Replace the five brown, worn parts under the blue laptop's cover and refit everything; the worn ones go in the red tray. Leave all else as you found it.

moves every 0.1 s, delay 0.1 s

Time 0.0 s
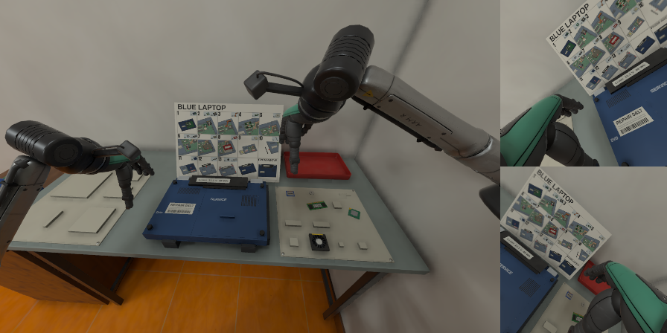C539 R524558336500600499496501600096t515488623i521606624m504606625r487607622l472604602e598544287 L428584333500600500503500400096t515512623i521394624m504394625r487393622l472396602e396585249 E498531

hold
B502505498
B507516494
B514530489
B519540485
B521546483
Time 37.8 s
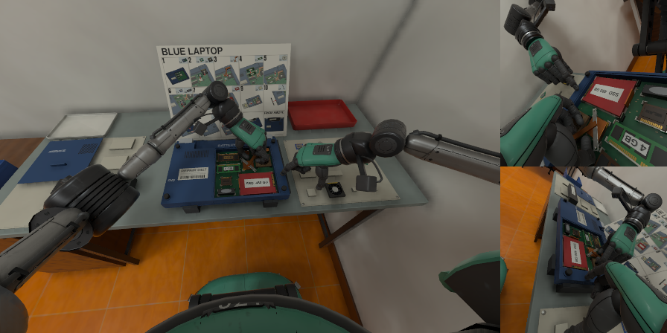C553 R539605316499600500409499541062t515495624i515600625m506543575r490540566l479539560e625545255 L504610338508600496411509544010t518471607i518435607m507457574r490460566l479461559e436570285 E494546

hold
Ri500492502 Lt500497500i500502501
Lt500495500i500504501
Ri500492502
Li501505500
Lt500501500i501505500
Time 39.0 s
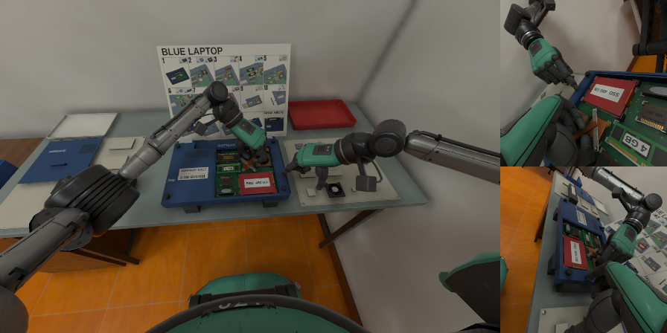C553 R539605316499600500409499541062t515495624i515599626m506543575r490540566l479539560e625545255 L504610338508600496411509544002t518468606i519444608m506457574r490460566l479461559e436570285 E494546

Lt501488494i502509494l501500497
Lt501490495i502510494m500500497
Lt502490496i502511495m500500497r500500497l501499497
Li502511494m500500497
Lm500500497r500500497l500500498
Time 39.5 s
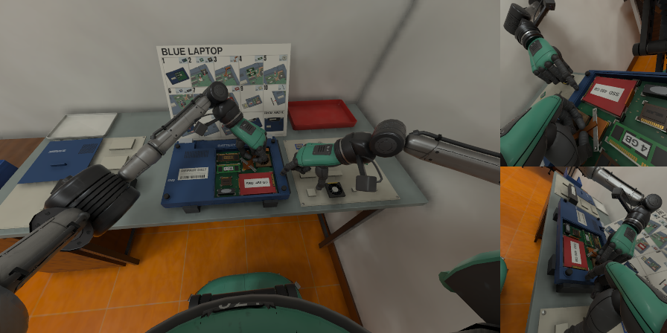C553 R539605316499600500409499541062t515495624i515600625m506543575r490540566l479539560e625545255 L504610338508600496411509544000t518463605i520445608m507457569r490460562l479460555e436570285 E494546

Ri500491502 Lm500500497r500500497l500500498
L498501500m500500497l500500498
L498500499
L498499499m500500497r500499498l500499498
hold
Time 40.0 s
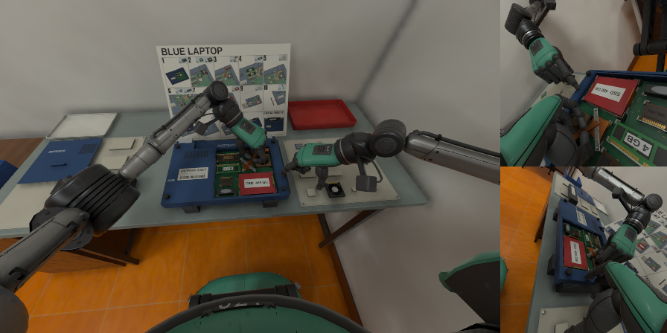C553 R539605316499600500409499541062t515495624i515599625m506543575r490540566l479539560e624545254 L504610338508600496411509544000t519463605i521445608m507457565r490460558l479460553e436570285 E494546

L498498499
L498497499i500512492m500499499r500499499l500499499
hold
L498496500e496496502
L499493501t502492496i502511493r500499499
L499490501t501495498i501508495r500499500l501500501
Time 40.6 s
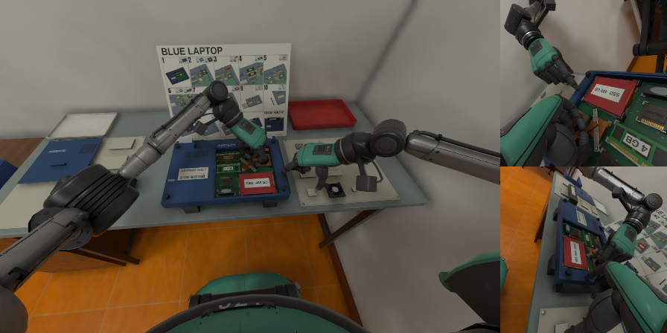C553 R539605316499600500409499541062t515495624i515599625m506543575r490540566l479539560e625545254 L504610338508600496411509544000t517463606i519445608m507456563r490458557l478458551e435569286 E494546

L499489500t501498499i501505497m500500502r500500501l501501502
L500491500m500500504r500500503l501501503
hold
L500498501t501497499i501505497m500500504r500501503l500501502
Ll500501502
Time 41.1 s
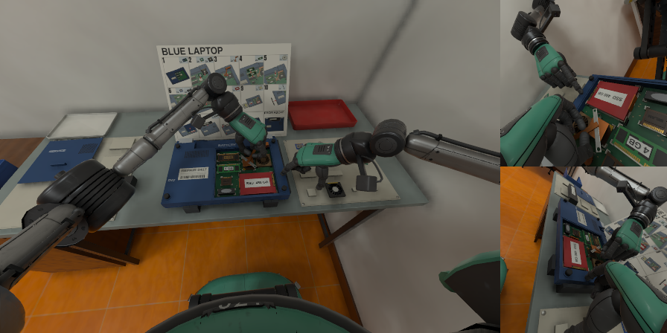C553 R539605316499600500409499541062t515495624i515599625m506543575r490540566l479539560e625545255 L504605338508600496411509544000t518465606i519446608m507456567r490458559l479459554e434568286 E494546

hold
L500499500
L496489500r500500501
R502505500 L488480501
R502501500 L472484503
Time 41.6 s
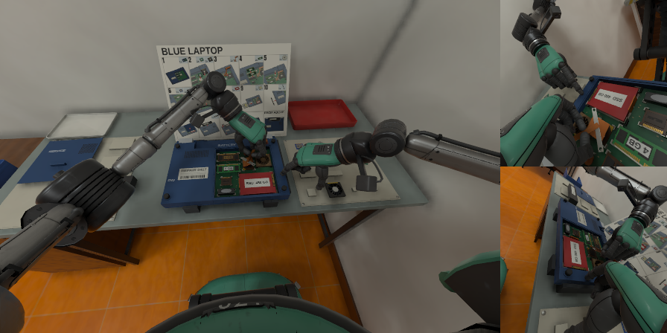C553 R539604316499600500409499541062t515495624i515599625m506543575r490540566l479539560e625545255 L502601338508600496411509544000t518465607i519447607m507456569r490459561l479460556e432567287 E494546

R502496500 L456495504t501495498i501504498
R502491500 L449501504
R500488500t500504500i501498500 L448500503t500493497i501505498m500500499r499500499l500499499
R495489503500499499500t500509500i500498499 L449500502500500501500i501506497r499499498
R490492507500496500500t500511496i500495493 L449500502t500492496i501507497m500500498
